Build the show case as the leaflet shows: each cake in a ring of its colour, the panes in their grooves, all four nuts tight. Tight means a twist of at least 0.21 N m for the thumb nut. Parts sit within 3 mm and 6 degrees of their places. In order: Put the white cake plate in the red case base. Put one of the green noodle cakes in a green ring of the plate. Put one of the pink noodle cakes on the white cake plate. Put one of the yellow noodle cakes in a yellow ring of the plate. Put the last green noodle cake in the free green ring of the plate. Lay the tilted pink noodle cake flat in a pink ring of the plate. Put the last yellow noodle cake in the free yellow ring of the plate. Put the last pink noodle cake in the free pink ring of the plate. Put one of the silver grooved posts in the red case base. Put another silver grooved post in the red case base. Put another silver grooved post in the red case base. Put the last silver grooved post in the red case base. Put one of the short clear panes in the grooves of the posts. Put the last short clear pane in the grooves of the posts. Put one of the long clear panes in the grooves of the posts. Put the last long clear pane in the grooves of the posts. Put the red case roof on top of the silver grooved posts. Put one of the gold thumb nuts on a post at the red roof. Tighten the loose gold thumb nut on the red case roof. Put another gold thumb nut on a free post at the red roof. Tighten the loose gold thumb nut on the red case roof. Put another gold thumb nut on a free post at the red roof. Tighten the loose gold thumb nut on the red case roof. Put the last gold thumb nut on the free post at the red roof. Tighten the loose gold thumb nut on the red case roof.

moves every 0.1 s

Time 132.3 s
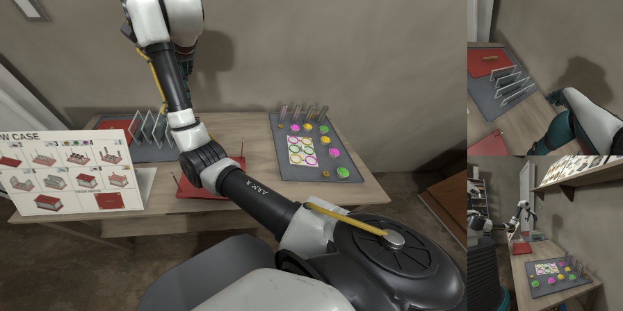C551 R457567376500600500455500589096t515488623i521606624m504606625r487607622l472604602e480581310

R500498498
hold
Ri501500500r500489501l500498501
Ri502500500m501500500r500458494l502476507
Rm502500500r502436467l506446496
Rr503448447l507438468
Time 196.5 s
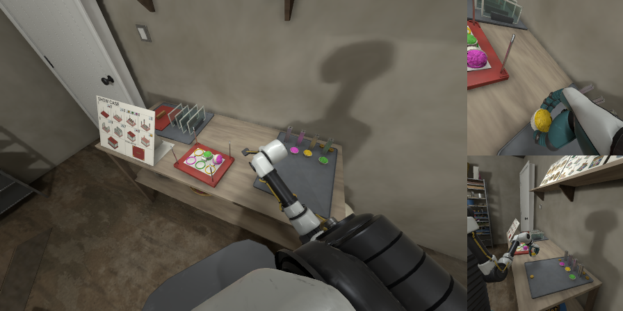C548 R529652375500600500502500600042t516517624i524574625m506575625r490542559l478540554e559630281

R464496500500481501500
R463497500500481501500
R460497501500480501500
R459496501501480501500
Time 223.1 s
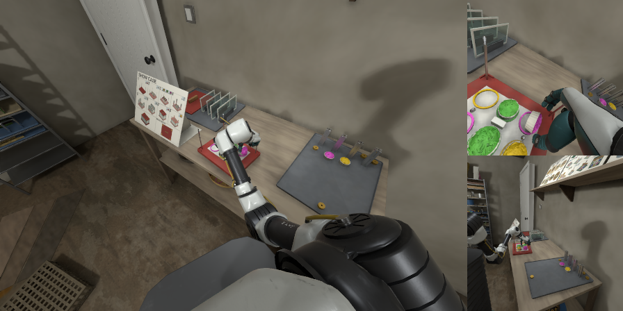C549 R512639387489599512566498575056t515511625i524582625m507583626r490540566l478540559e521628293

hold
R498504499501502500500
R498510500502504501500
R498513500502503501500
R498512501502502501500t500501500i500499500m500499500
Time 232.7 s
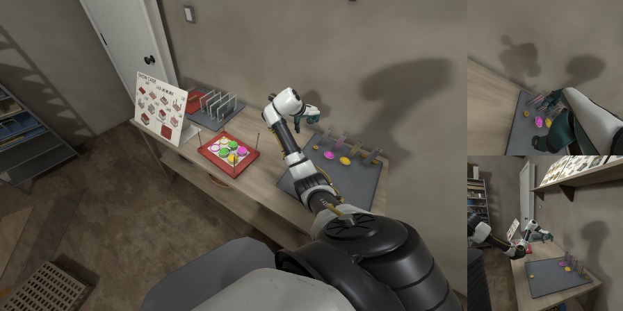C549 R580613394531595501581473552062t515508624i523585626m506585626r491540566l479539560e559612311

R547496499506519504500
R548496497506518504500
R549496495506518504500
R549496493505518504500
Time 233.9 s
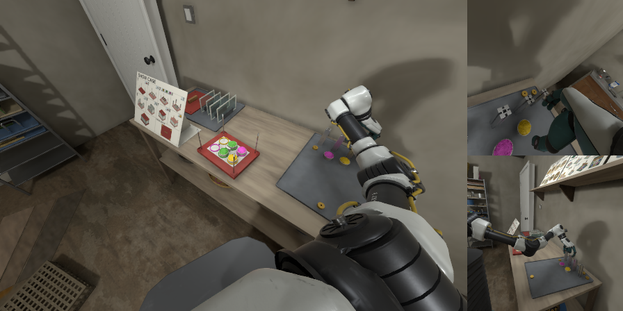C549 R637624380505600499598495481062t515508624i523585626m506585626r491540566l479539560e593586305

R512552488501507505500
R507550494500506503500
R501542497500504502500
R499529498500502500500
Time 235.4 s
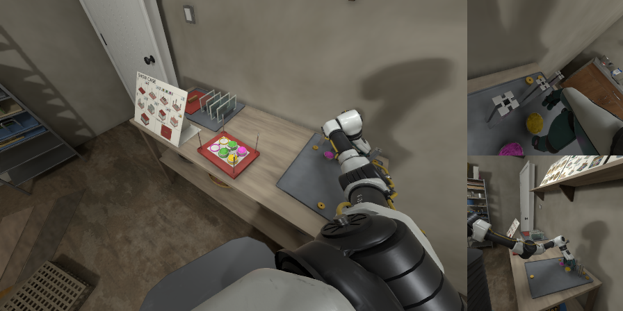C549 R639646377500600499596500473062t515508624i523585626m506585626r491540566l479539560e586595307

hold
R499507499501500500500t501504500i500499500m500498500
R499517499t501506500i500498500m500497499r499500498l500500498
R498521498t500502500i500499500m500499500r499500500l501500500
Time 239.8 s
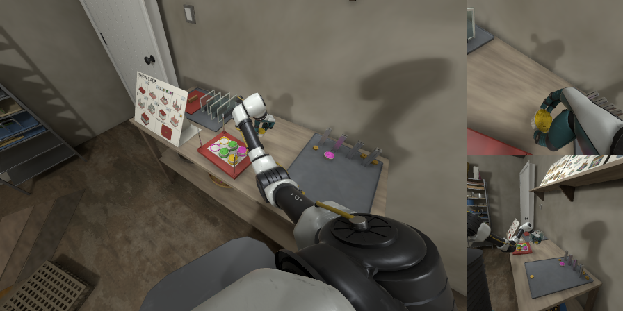C549 R530633410498600500571502570043t515518624i524575625m506576625r490541559l478540554e529611317

R441497502501490500500t501506500i499498500m501497500r500501500
R440498501500491500500
R440500501500491500500
R441501501501491500500
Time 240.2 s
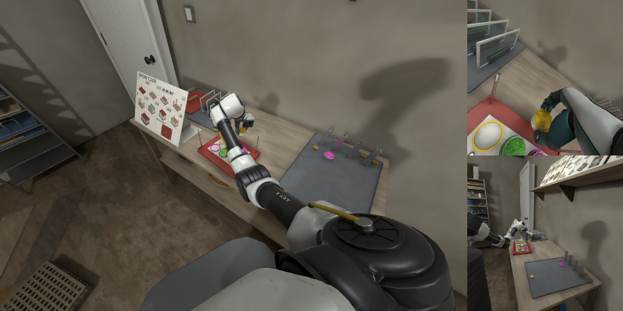C549 R506634411498600500561501579043t516518625i523575626m507576626r490542559l478540554e513608316

R444505500501490500500
R446511499501488500500
R458517498500489500500
R476520498500490500500
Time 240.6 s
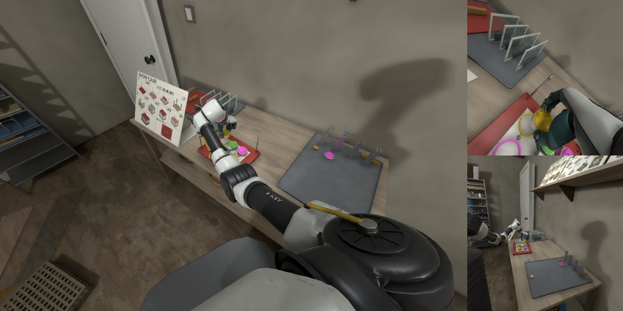C549 R486640411499600500548501588043t516518625i523575626m507576626r490542559l478540554e502604314

R490516498501493500500
hold
hold
hold
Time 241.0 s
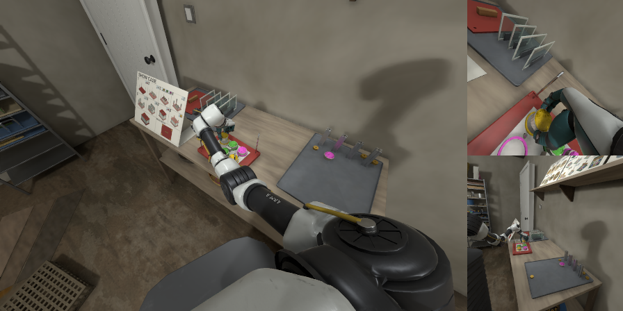C549 R485643411499600501544500590043t516518625i523575626m507576626r490542559l478540554e501605313

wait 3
R500499499
hold
hold
R500498499
hold
hold
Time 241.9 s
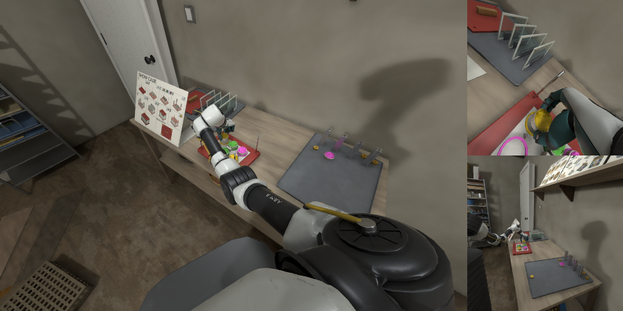C549 R485643411499600500544500590043t516518625i523575626m507576626r490542559l478540554e502605313

R500503499500500499500
R501509499500500498500
R500511498
R500510497
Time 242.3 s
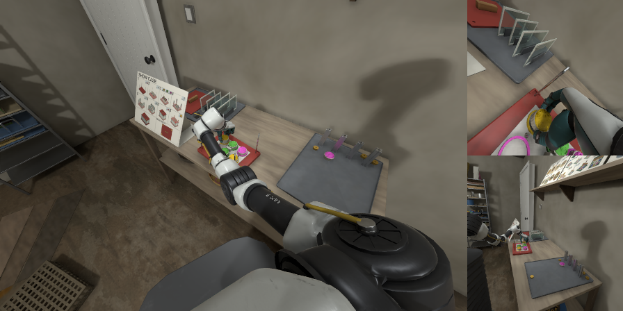C549 R485647411501600500544500590043t516518625i523575626m507576626r490542559l478540554e502605313

hold
hold
R499498499
hold
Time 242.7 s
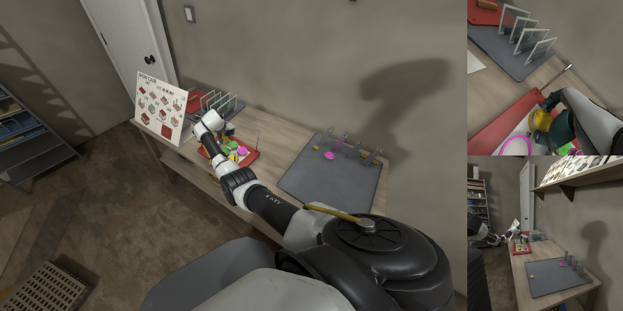C549 R485649411501600500544499590043t516518625i523575626m507576626r490542559l478540554e502606312

hold
R500497500
hold
R501497500
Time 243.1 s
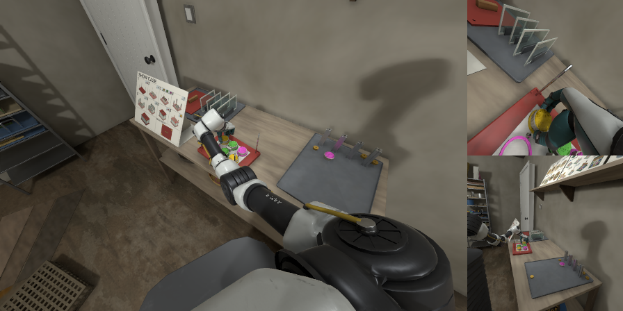C549 R485648411501600500544499590043t516518625i523575626m507576626r490542559l478540554e502605313

hold
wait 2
Rt500503500i500499500m500498500
Rt500501500i500499500m500499500
Rt500498500i500502500m500502500
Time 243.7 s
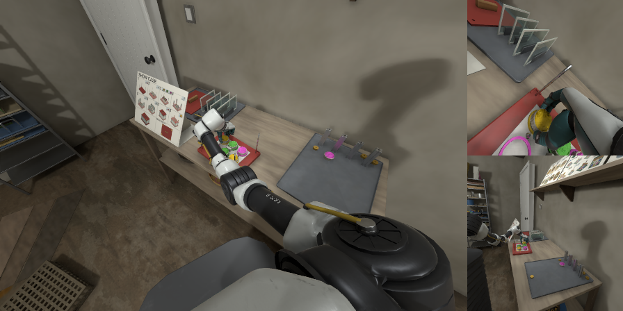C549 R486648411501600500544499590044t515517625i523576626m507576626r490542559l478540554e502605313

Rt500496500i500505500m500505500
Rt500494500i500507500m500507500r500500502l500500501
Ri500505500m500504500r500500503l500499504
Rt500498500r499501503
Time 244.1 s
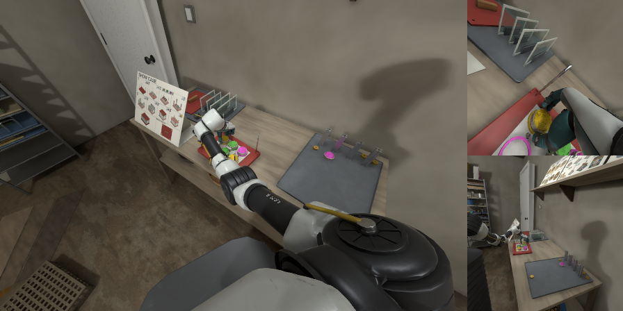C549 R486648411501600500544499590055t515512625i523582626m507582626r490542561l478540555e502605313

Rr500500502l501499504
R500492498r500500502l500500502
R500480498
R509472498501502500500r500500502l500500501
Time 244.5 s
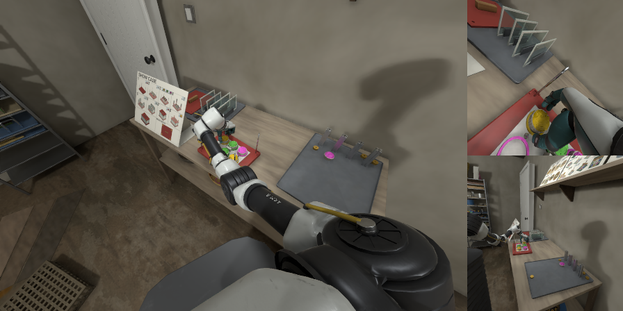C549 R486645411501600500544499590056t515512625i523582626m507582626r490542563l478539559e502605313

R525472499501507499500r500499501
R542481498500513498500t500498500i500501500m499501500r500499501
R551490497500516499500r500499501
R556499496500517499500i500502499m500502499
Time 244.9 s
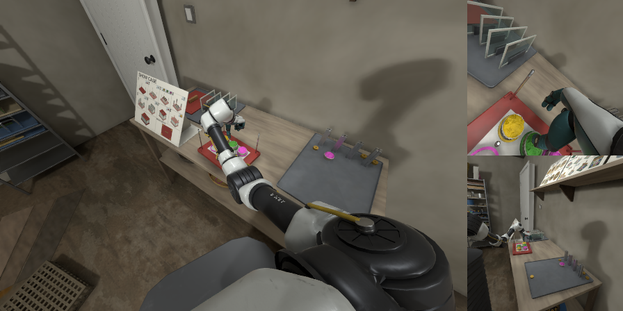C549 R498638411502600501555498584057t515511625i523583626m506583626r490541565l478539559e508607314

R557503495500517498500r500499501
R556503495500517498500t500498500i500502500m500502500
R555503493500517499500m500501500
R553502492501517499500
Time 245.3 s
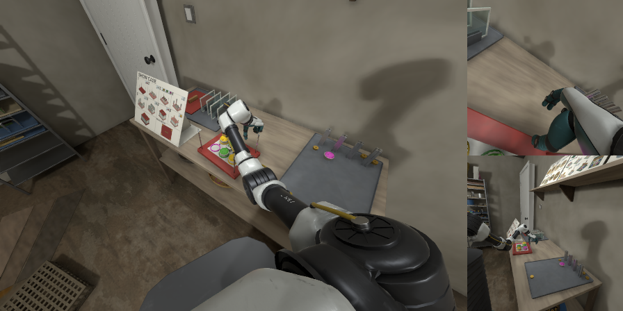C549 R524640409503600501575497566061t515509625i524585625m506585626r490540566l478539559e520611315

R554503489501517499500
R554503486500517500500
R555502483500517500500
R554501480500516500500
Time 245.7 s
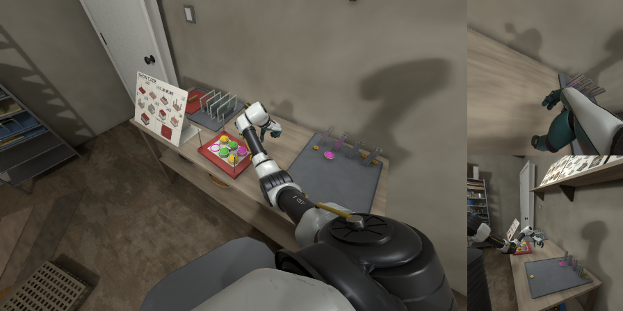C549 R547642404504600500589497545062t515509625i524585626m506585625r490540566l478539559e534614314

R553501478500516500500
R551501478499515500500
R551501478499514501500
R553500479500514501500
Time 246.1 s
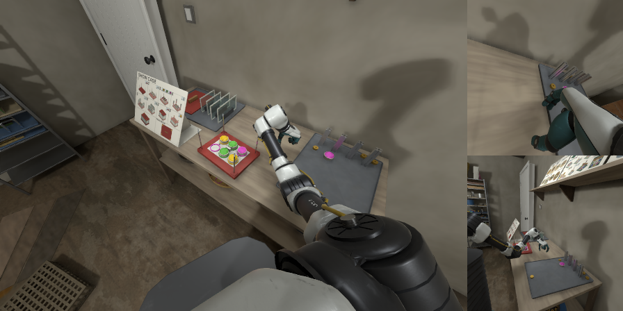C549 R568643395503600499597498525062t515509625i524585626m506585625r490540566l478539559e551615311

R554499481500513501500
R555497485500512501500
R556496488500511500500
R557496490500510500500
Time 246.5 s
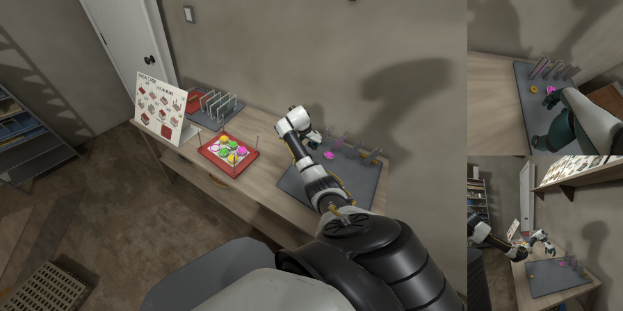C549 R591643389501600499600499507062t515509625i524585626m506585625r490540566l478539559e568610307

R557497491500509500500
R557498493501509500500
R555501495501508500500
R544503497501507500500
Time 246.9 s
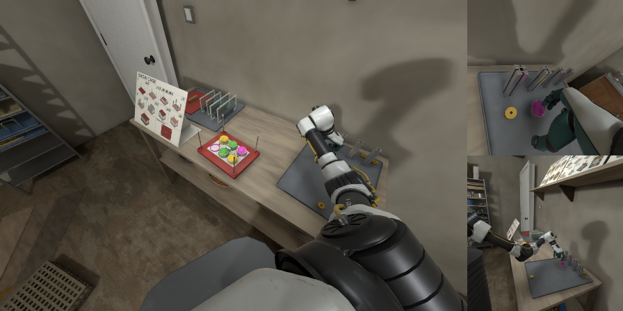C549 R615643387501600500600499495062t515509625i524585626m506585625r490540566l478539559e580602307

R528505499
R514505500500502499500
R505502499
hold
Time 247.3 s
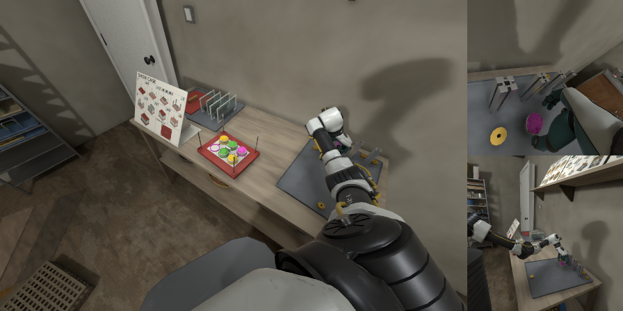C549 R623646387500600500600500490062t515509625i524585626m506585625r490540566l478539559e579600309

hold
hold
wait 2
R498497499
hold
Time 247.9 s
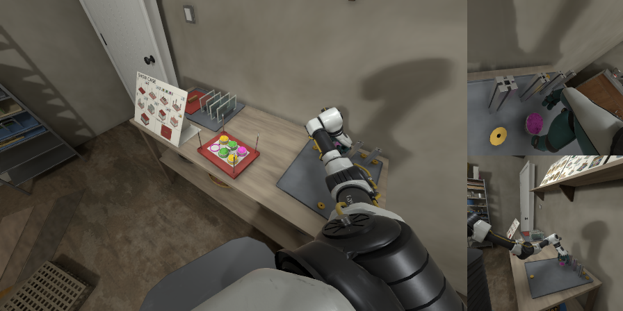C549 R623646387501600500600499490062t515509625i524585626m506585625r490540566l478539559e579600309

hold
R499498499
hold
hold
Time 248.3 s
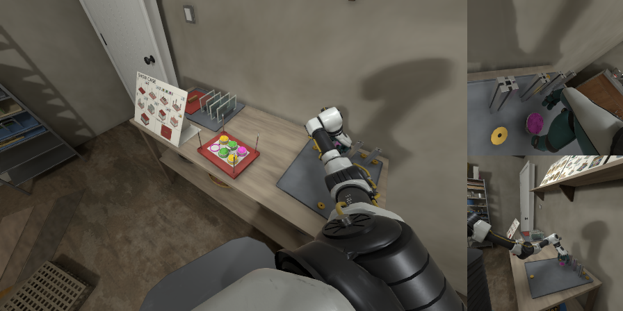C549 R623646387501600500600499490062t515509625i524585626m506585625r490540566l478539559e579600309

R499507498501500501500t500501500i500499500m500499500
R499516499t500504500i500498500m500497500r500501498l500500498
R499521498t500500499i500499500m500499500r499500500l501500500
R499518499t500505500i500497500m500497500r500500499l501500499
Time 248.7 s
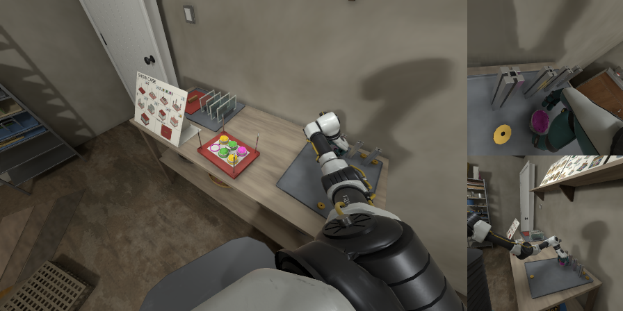C549 R623653387500600500600500491058t515510624i524584626m506583625r490540565l479539559e577601310

R499510498t500501500i500499500r500500501l500500501
R499502498t500506500i500497500m500496500r500500499l500500499
Rt500499500i500499500m500500499r500500501l500500501
Rt500504500i500495500m500495500
R500498498500501500500t500504500i500495500m500495500
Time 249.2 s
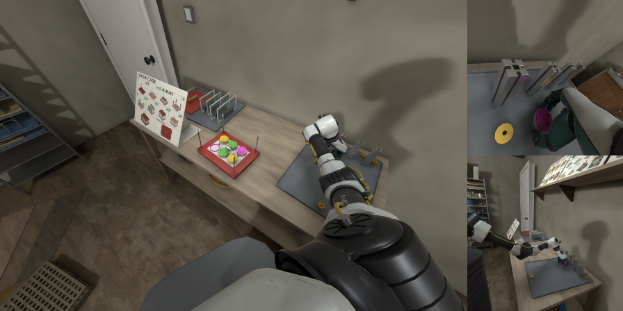C549 R623655387500600500600500491052t515514625i523581626m506580625r490540566l479539559e575602310

Ri500495500
Rt499504500i500495500m500495500
Rt499499500i500495500m500499500
Ri500494500
